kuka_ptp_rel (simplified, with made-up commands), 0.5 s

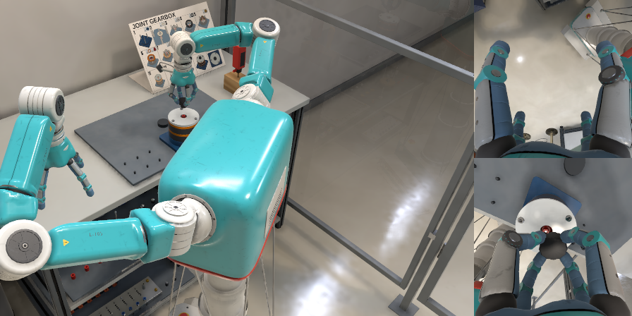R joints 61 102 -48 129 -73 88 -1, 321 -393 1034, 0 -1 -100, -69 -72 0, 30, tips 0 -21 123, 22 0 122, 0 22 122, -21 0 123. L joints 96 76 -46 117 -55 114 -16, 322 270 1201, 0 0 -100, 0 -100 0, 126, tips 0 73 123, 73 0 123, 0 -73 123, -73 0 123. Torso joints 435. Base. Camera -266 888 1947, 21 -74 -64, -94 -33 6

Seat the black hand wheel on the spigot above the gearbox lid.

R: PTP_REL {A1 -2.09, A2 -0.85, A3 -1.06, A4 2.25, A5 -2.47, A6 -2.99, A7 3.38}
R: GRIP(15.0)
R: SET_ring({ring_x 1.1, ring_y 0.0, ring_z -1.1})
